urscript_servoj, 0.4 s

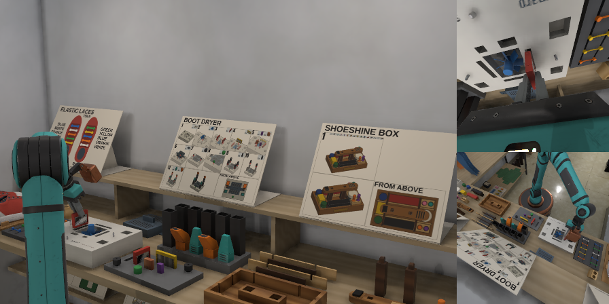R joints -32 11 95 -22 59 60, 744 338 899, 40 -14 -91, 33 95 0, 11. Camera -790 -626 1461, 95 25 -19, 26 -97 0
servoj([-0.5561, 0.1901, 1.6636, -0.3925, 1.0350, 1.0485])
rq_move(230)

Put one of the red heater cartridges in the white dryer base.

servoj([-0.5550, 0.1941, 1.6689, -0.3946, 1.0265, 1.0515])
rq_move(255)
